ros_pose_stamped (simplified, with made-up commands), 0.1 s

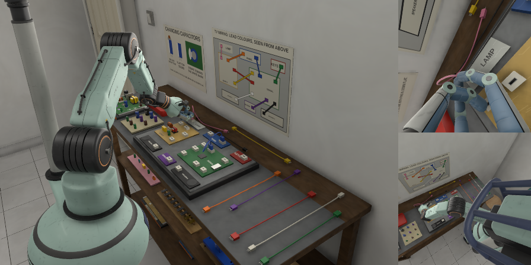R 550 429 66, 75 -1 -66, -66 1 -75, 17, tips 0 28 100, 5 -10 137, -6 -10 137. Base. Camera -118 -802 758, 43 76 -49, 84 -53 -8
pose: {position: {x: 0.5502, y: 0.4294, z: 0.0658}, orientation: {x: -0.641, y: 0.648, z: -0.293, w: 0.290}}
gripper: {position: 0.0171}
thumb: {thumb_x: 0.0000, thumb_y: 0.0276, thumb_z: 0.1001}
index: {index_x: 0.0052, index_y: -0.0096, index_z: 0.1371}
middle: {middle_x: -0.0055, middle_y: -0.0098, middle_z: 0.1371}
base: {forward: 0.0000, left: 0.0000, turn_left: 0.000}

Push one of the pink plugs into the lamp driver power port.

pose: {position: {x: 0.5519, y: 0.4290, z: 0.0643}, orientation: {x: -0.642, y: 0.648, z: -0.292, w: 0.286}}
gripper: {position: 0.0024}
thumb: {thumb_x: 0.0000, thumb_y: 0.0280, thumb_z: 0.0998}
index: {index_x: -0.0038, index_y: -0.0045, index_z: 0.1352}
middle: {middle_x: 0.0035, middle_y: -0.0048, middle_z: 0.1352}
base: {forward: 0.0000, left: 0.0001, turn_left: 0.000}
